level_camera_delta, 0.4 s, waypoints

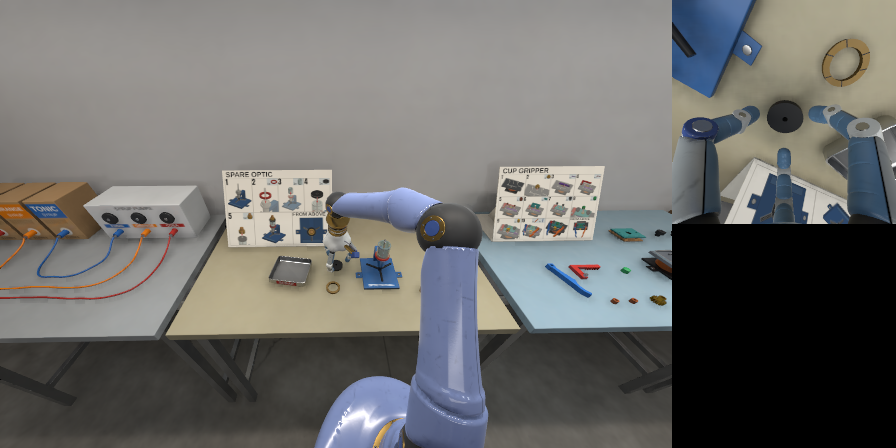R 1 603 546, -3 100 7, -99 -2 -14, 64, tips 0 -40 146, 35 20 146, -35 20 146. Base. Camera 1491, 0 63 78, 100 0 0

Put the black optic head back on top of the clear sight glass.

R500517501491500497501t500500500i500500500m500499500
